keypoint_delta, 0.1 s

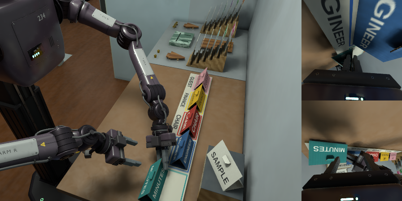R -54 686 488, 72 66 20, -19 -9 98, 76. L 49 742 466, 9 59 -80, 81 -51 -28, 9. Base. Camera 783, 0 66 75, 100 0 0

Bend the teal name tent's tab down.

R499500500501499496499499504 L500499500505497499494503503 B500500500
